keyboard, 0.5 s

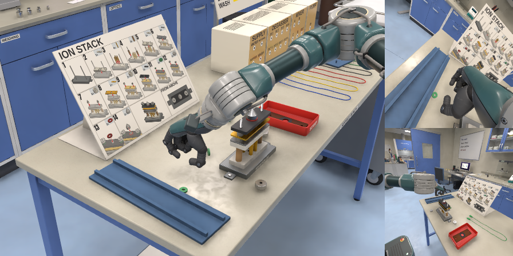R -16 557 809, -1 100 0, -78 -1 63, 15, tips 17 25 106, 17 68 107, 6 43 74, -10 40 66, -22 39 60. Base. Camera 636, 0 50 87, 100 0 0

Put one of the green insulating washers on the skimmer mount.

> a1 f30 z2
